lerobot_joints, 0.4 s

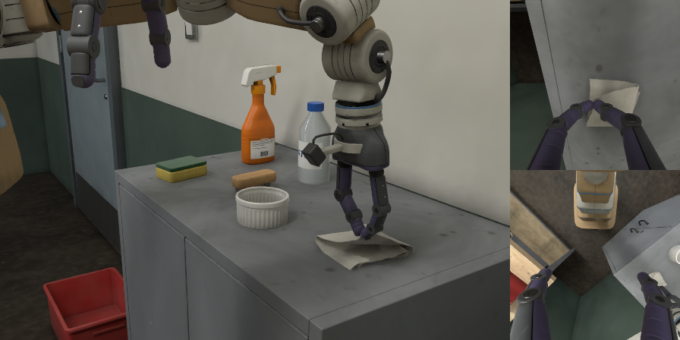R joints 158 -18 -137 77 -13 74 124, 346 12 307, 0 0 -100, 0 100 0, 126, tips 0 -74 146, 0 74 147. L joints 101 11 -124 43 -73 25 81, 542 296 58, 7 7 -99, -73 69 0, 0, tips 0 5 147, 0 -10 148. Torso joints 536. Camera 561 -423 349, -22 93 -28, 97 23 0
{"right_j1.pos": 157.7, "right_j2.pos": -18.3, "right_j3.pos": -136.9, "right_j4.pos": 76.6, "right_j5.pos": -12.5, "right_j6.pos": 74.0, "right_j7.pos": 124.0, "right_grip.pos": 100, "right_thumb_x.pos": 0.0, "right_thumb_y.pos": -74.4, "right_thumb_z.pos": 146.1, "right_index_x.pos": 0.0, "right_index_y.pos": 73.6, "right_index_z.pos": 146.7, "left_j1.pos": 101.3, "left_j2.pos": 10.7, "left_j3.pos": -124.3, "left_j4.pos": 43.3, "left_j5.pos": -73.1, "left_j6.pos": 24.6, "left_j7.pos": 80.8, "left_grip.pos": 0, "left_thumb_x.pos": 0.0, "left_thumb_y.pos": 4.6, "left_thumb_z.pos": 147.4, "left_index_x.pos": 0.0, "left_index_y.pos": -9.6, "left_index_z.pos": 148.1, "t1.pos": 535.7}

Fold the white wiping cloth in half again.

{"right_j1.pos": 157.6, "right_j2.pos": -18.3, "right_j3.pos": -136.9, "right_j4.pos": 76.7, "right_j5.pos": -12.5, "right_j6.pos": 73.8, "right_j7.pos": 124.0, "right_grip.pos": 100, "right_thumb_x.pos": 0.0, "right_thumb_y.pos": -74.4, "right_thumb_z.pos": 146.1, "right_index_x.pos": 0.0, "right_index_y.pos": 73.6, "right_index_z.pos": 146.8, "left_j1.pos": 102.6, "left_j2.pos": 8.2, "left_j3.pos": -130.1, "left_j4.pos": 38.5, "left_j5.pos": -72.3, "left_j6.pos": 31.2, "left_j7.pos": 78.9, "left_grip.pos": 0, "left_thumb_x.pos": 0.0, "left_thumb_y.pos": -7.0, "left_thumb_z.pos": 141.8, "left_index_x.pos": 0.0, "left_index_y.pos": 6.9, "left_index_z.pos": 140.4, "t1.pos": 536.4}
